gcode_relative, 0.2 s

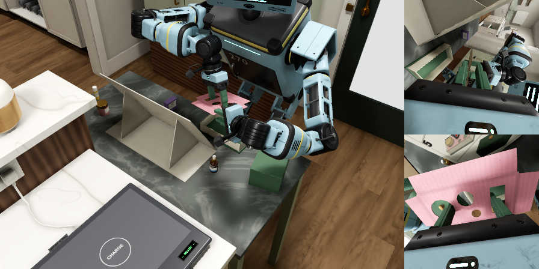R 410 79 180, 14 36 -92, -31 -87 -39, 75. L 506 152 230, -32 -87 -38, -14 -35 93, 20. Base. Camera 1226 692 1022, -54 -46 -70, -65 76 0

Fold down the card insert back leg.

T1 G91 G1 X0.0 Y0.0 Z0.0 A0.0 B0.0 C0.0 S65.5
T2 G91 G1 X-4.4 Y-10.3 Z-5.8 A-0.6 B0.0 C0.0 S12.6
